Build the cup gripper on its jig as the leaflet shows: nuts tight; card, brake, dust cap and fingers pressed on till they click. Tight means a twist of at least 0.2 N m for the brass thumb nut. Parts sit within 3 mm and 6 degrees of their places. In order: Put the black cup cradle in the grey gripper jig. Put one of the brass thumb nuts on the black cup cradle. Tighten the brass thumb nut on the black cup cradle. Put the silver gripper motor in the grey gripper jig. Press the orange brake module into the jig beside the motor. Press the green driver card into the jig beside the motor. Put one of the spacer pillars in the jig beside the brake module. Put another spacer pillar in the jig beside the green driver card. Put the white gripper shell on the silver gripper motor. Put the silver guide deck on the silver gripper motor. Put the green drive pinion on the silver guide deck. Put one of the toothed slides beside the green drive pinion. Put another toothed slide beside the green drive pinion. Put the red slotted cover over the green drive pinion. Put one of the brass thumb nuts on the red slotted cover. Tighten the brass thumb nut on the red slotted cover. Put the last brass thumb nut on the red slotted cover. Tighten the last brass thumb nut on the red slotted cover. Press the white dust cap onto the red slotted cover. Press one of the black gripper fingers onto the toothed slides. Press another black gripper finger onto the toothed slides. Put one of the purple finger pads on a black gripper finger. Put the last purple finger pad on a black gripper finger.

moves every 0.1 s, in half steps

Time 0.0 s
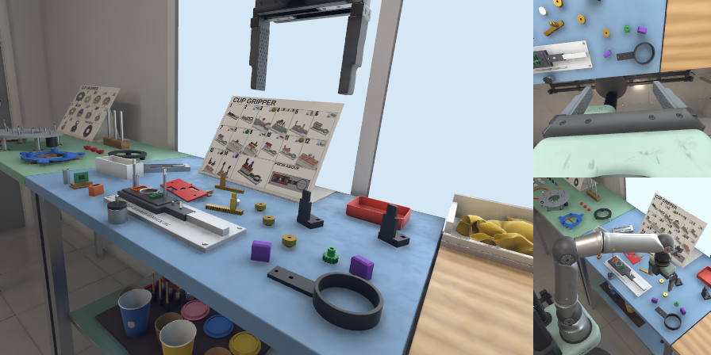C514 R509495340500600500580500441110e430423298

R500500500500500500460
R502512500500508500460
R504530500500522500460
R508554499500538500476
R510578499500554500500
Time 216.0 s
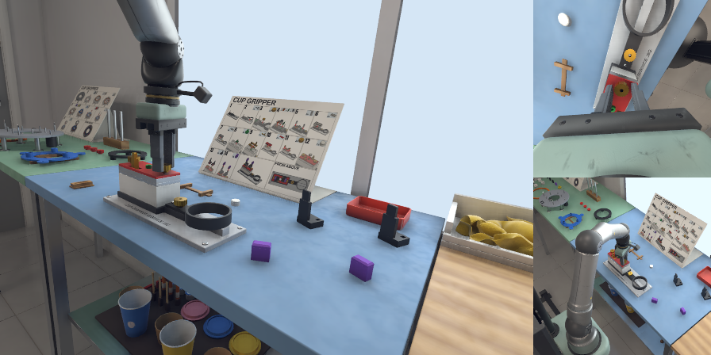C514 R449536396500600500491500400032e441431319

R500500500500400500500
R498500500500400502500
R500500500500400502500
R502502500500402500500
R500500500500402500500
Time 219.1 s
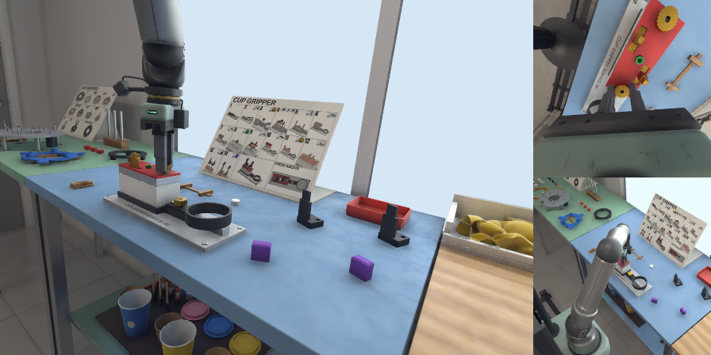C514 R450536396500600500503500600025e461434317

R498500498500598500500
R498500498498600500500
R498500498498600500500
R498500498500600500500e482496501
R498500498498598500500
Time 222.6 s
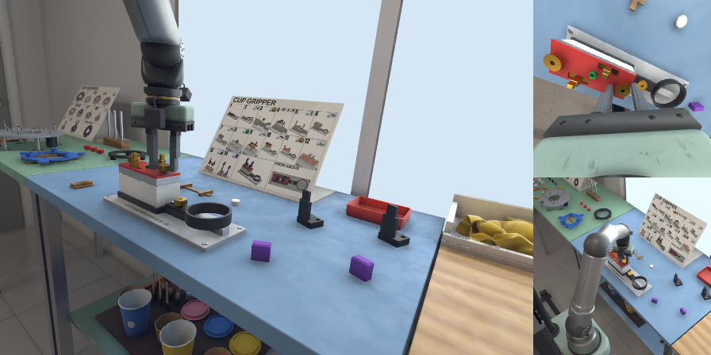C514 R449536396500600500600500498033e450432318

R500500500500402500500
R500500500500400500500
R500500500500400500500
R502500500500402500500e532508499
R500500500500402500500
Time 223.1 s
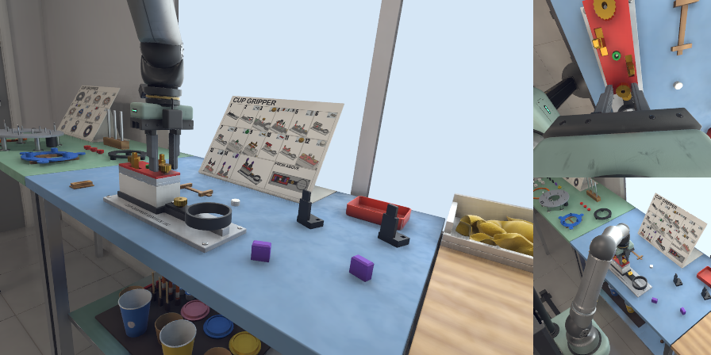C514 R449536396500600500559500581033e457433317

R500500500500400500500
R498500500500400500500
R500500500500402500500
R502500500500406500500
R500500500500422500500
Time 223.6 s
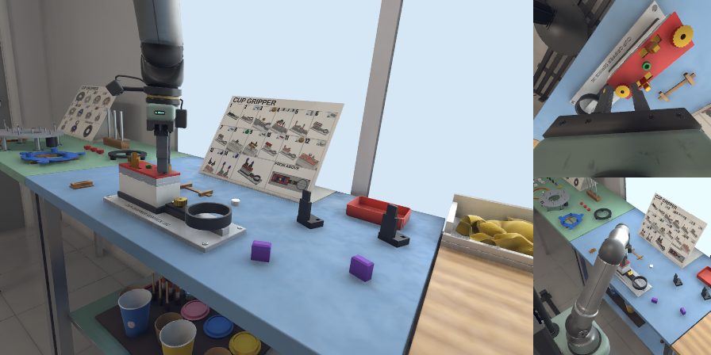C514 R449536396500600500477500597033e465436317

R500500500500444500500
R500500500500472500500
hold
hold
R500500500500522500467
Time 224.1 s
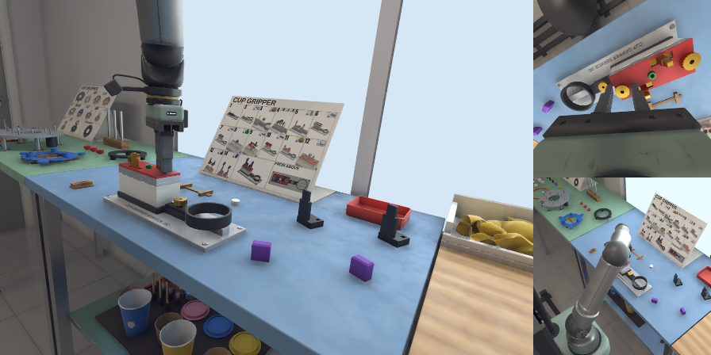C514 R449536396500600500445500584033e468437317

R500500500500546500500
R498500500500570500500
R498500500500590500500
R500500500500598500500
R500500498500600500500
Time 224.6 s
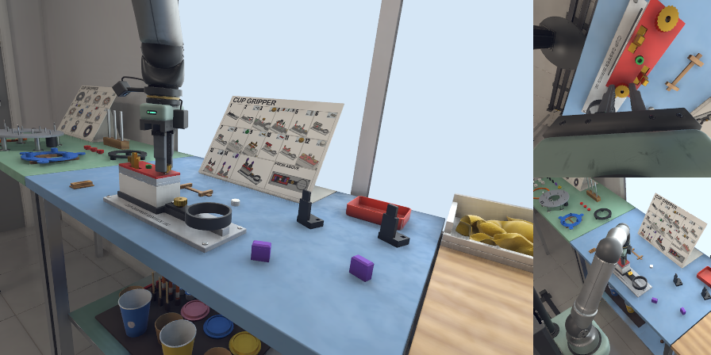C514 R449536396500600500513500599025e461434317

R500500498500598500500
R498500498500598500500
R498500498500600500500
R498500498500600500500
R498500498500598500500
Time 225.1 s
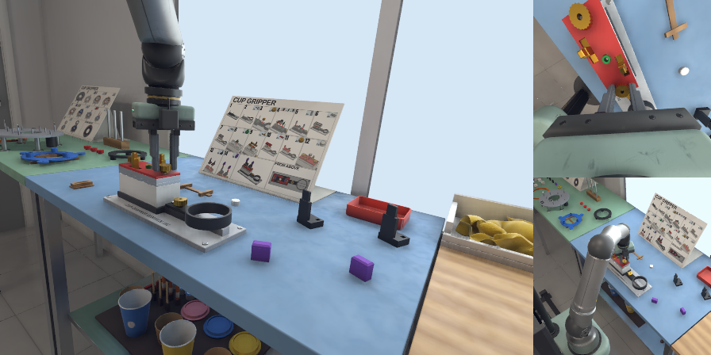C514 R450536396500600500589500546025e453432318

R498500498498598500500
R498500496498600500500
R498500496500600500500
R498500496500598500500
R496500498498598500500e488498501
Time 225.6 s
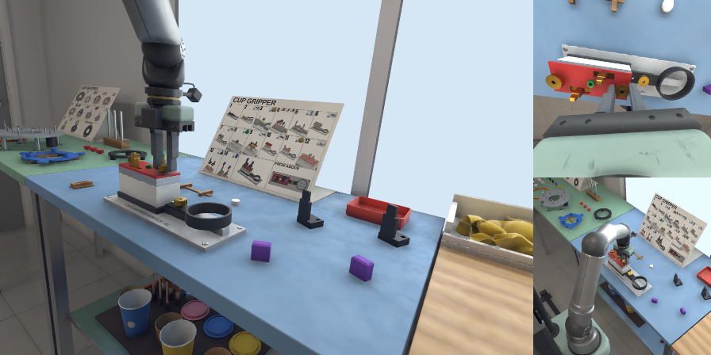C514 R450536396500600501589500454024e447431318

R496500498498598500500
R496500498500600502500
R496500498500600500500
R496500498500598500500
R496500498500598500500
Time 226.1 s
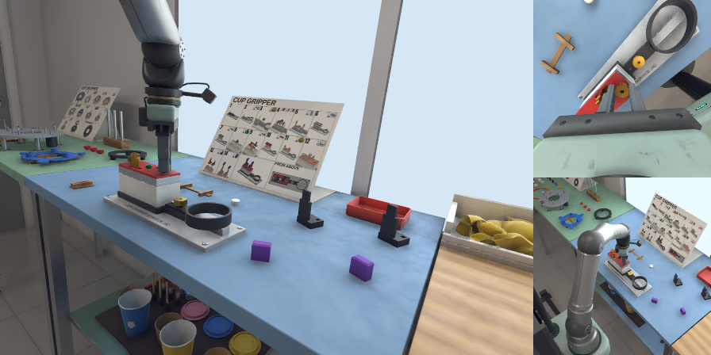C514 R450536396501600500513500401024e443431319

R496500498500600502500
R496500498500600502500
R496500500500596500500
R496500500500576500500
R496500500500550500510
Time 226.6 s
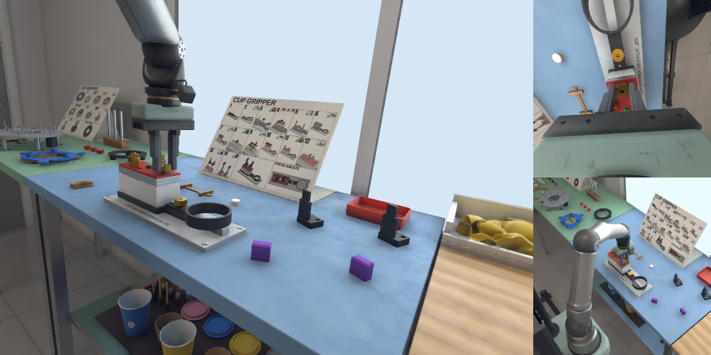C514 R450536396500600500431500428024e438431320

R496500500500508500508
R500500500500466500500
R502500500500432500500
R500500500500410500500
R500500500500402500500
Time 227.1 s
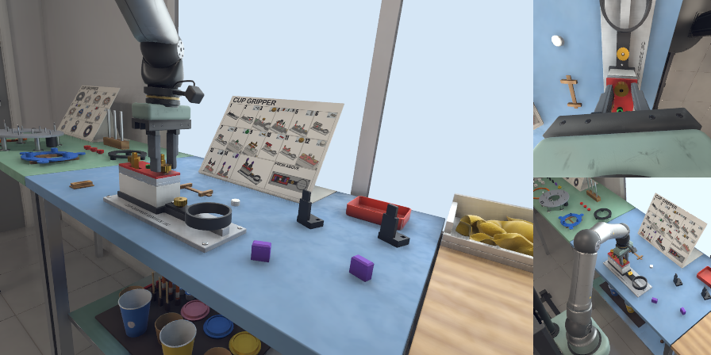C514 R449536396500600500454500411032e440431319

R500500500500400500500
R500500500500400500500
R500500500500400502500
R500500500498400500500
R500500500500402500500e524504498
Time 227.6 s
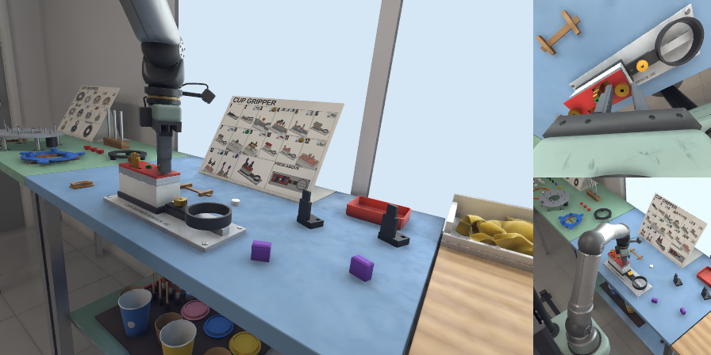C514 R449536396500600500555500417032e444431319

R500500500500402500500
R502500498500402500500
R498500500500400500500
R500500500500400500500
R500500500500402500500
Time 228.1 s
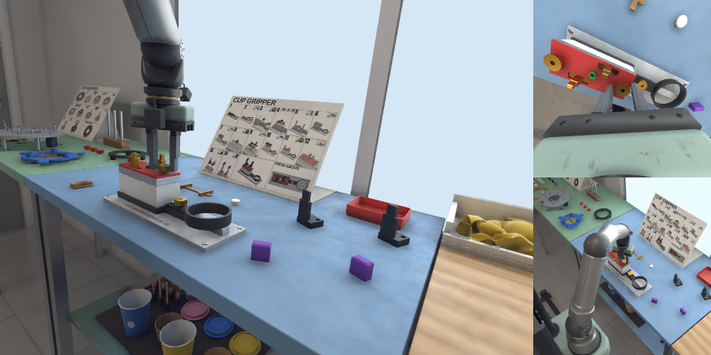C514 R449536396500600500599500488032e450432318

R500500500500402500500
R500500500500400500500
R500500500500400500500
R500500500500402500500
R500500500500402500500
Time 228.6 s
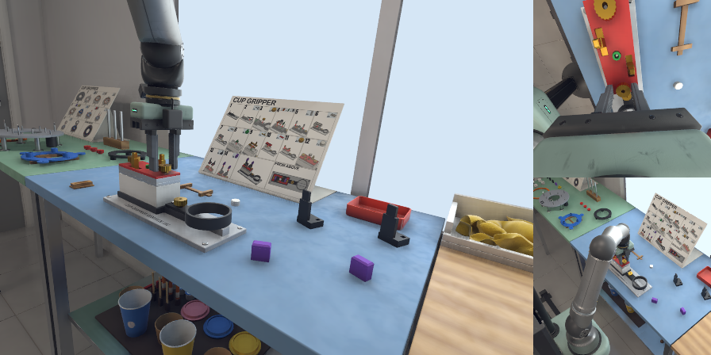C514 R449536396500600500559500581032e456433317

R500500500500402500500e534510499
R500500500500400500500
R502500500500400500500
R500500500500406500500
R500500500500424500500
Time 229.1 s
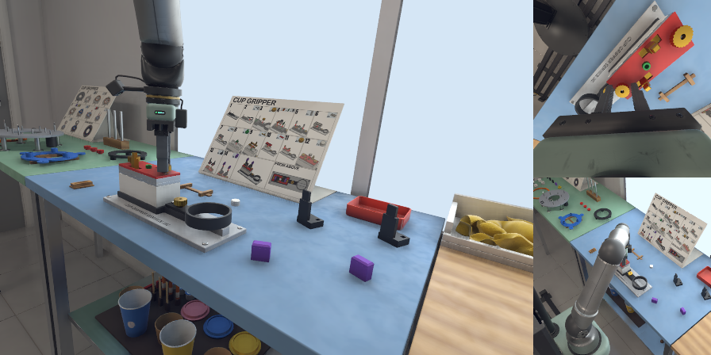C514 R449536396500600500469500595032e465436317

R500500500500444500500
R500500500500470500500
R500500500
hold
hold
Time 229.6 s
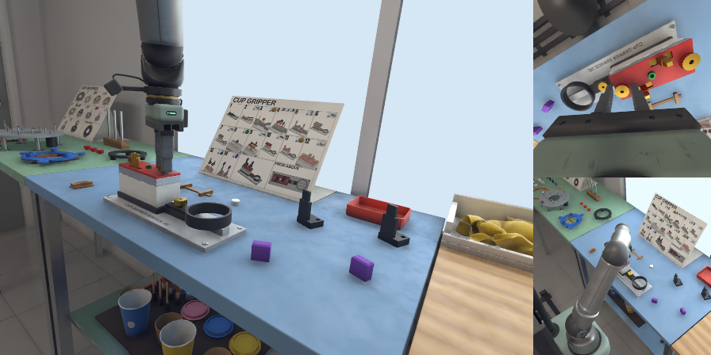C514 R449536396500600500445500583032e468437317

R500500500500522500468
R500500500500546500500
R498500500500570500500
R500500500500590500500
R500500500500598500500
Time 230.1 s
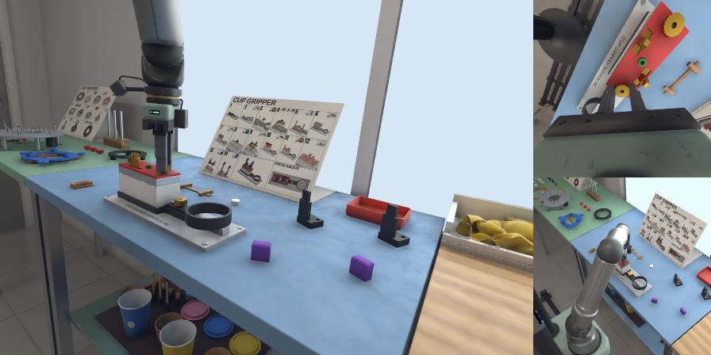C514 R449536396500600500503500600025e462435317

R500500498500600500500
R500500498500598500500
R500500498500598500500
R498500498500600500500
R498500498500600500500
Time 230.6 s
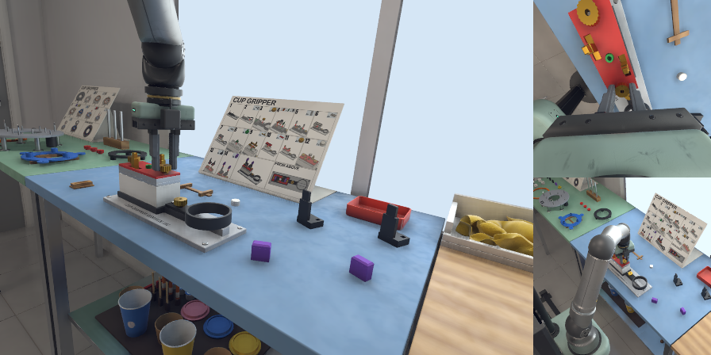C514 R450536396500600500584500554025e454433318

R498500498498598500500
R498500496498598500500
R498500496500600500500
R498502496500600500500
R496502496498598500500
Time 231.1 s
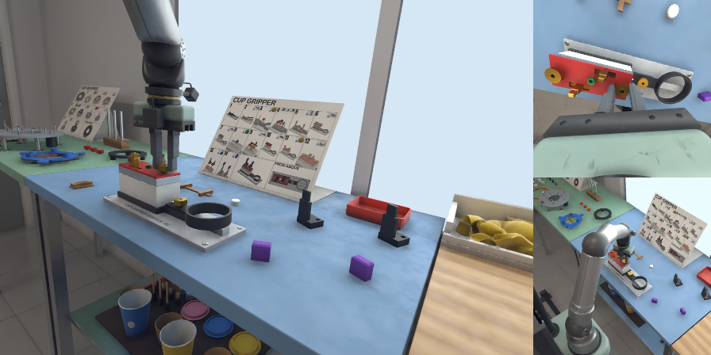C514 R450536397500600501593500462025e448431318

R496502496498598500500
R496502496498600500500
R496502498498598502500
R496502498498598502500
R496502498500598500500e490498501
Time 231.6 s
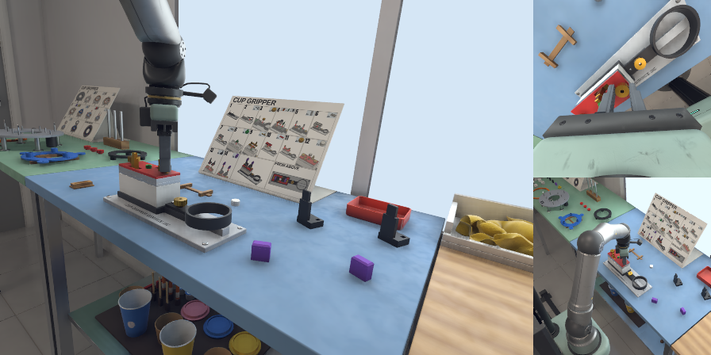C514 R450536396500600500522500402025e443431319

R496502498500600500500
R496502498500600502500
R496502500500598502500
R496502500500594500500
R496502500500578500500
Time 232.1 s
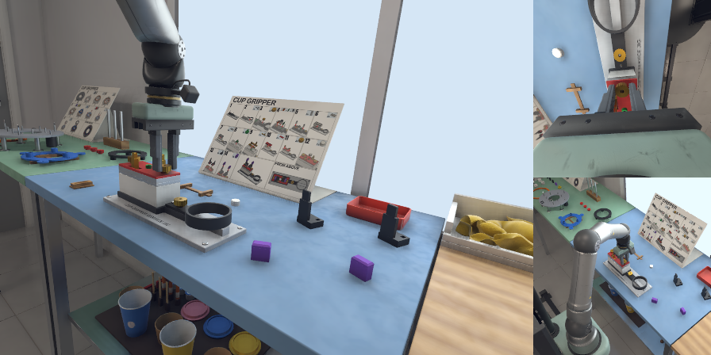C514 R450536396500600500435500424025e439431319

R496502500500552500510
R496502500500508500508
R498502500500464500500
R502500500500430500500
R500500500500410500500
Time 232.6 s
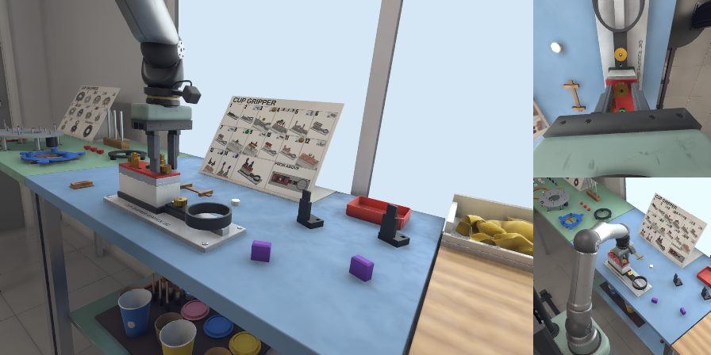C514 R449536396500600500446500416033e439431319

R500500500500402500500
R500500500500400500500
R500500500498400500500
R500500500498402500500
R500500500500402502500
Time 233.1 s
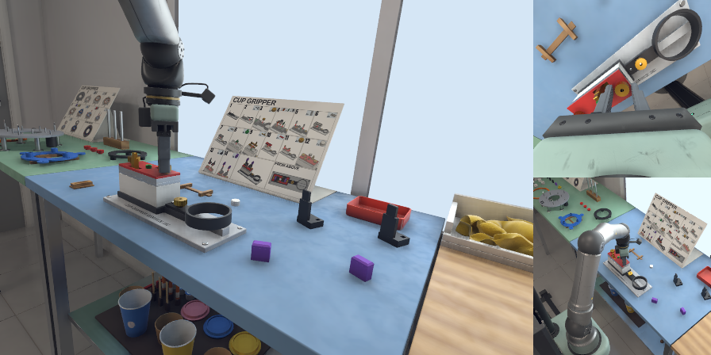C514 R449536396500600500538500408033e444431319

R500500500500400502500
R500500500500400500500
R500500500500402500500
R500500500500402500500e526504498
R500500500500400500500
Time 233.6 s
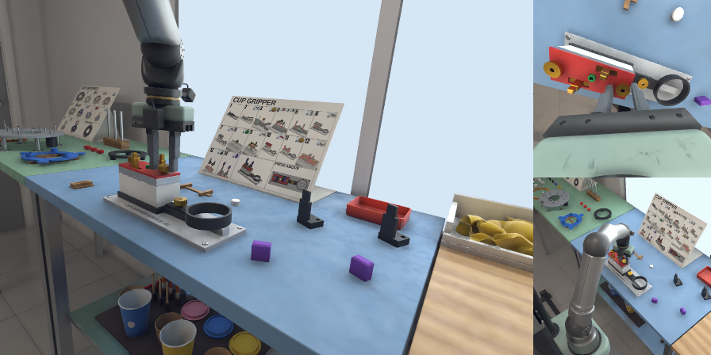C514 R449536396500600500598500478033e449432318

R500500500500400500500
R498500500500402500500
R500500500500402500500
R500500500500400500500
R500500500500400500500
